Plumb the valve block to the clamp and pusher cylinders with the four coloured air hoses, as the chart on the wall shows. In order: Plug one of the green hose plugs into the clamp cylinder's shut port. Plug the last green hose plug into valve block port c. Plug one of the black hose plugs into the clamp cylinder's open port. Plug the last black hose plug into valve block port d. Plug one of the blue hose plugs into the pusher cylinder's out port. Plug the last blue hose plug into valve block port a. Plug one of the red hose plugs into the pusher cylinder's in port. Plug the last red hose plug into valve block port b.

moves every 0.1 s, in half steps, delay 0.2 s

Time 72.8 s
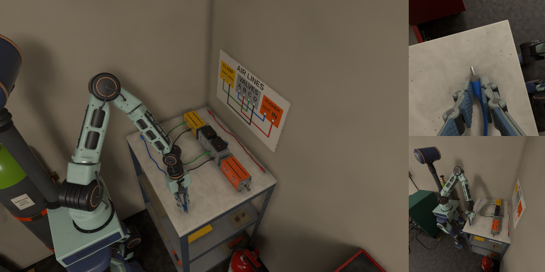C546 R481760398515596475415500448013e416625430

R531450535500460500500
R543468537502450501500
R549478539501446503500
R552480538502446501500
R549480539502446501500
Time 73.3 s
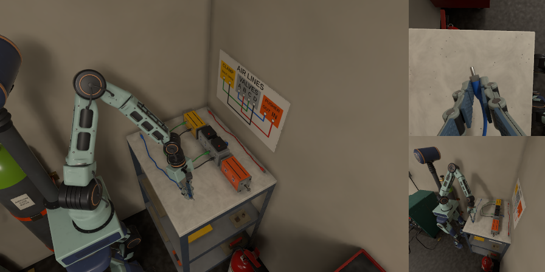C546 R489748407521596483441499419013e413617421

R549480539502446501500
R546488539500446500500
R544498540500446500500e539498474
R542510543503444499500e548504478
R541520545503444499500e555508477
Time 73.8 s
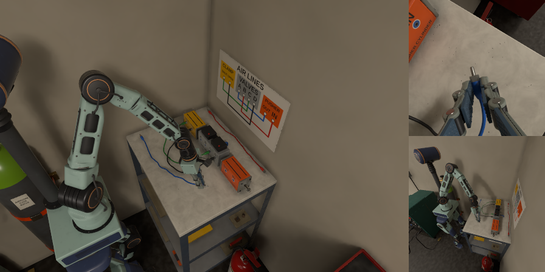C546 R502745418526597495488498401013e423615413

R541526545503444499500
R539526544502446501500
R540522542500452500500
R543520542501460498500
R540516535503472499500
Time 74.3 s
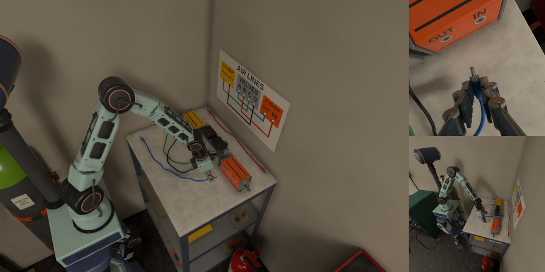C546 R513751430524597509537499407013e438619409

R533510522502484501500
R517504510500492500500
hold
R500500500501500498500
hold
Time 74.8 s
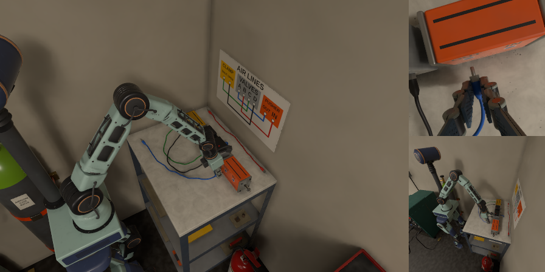C546 R520754435522597513551500414013e446623408

R500500500
hold
R504498505
R512498507
R514498508
R512500507
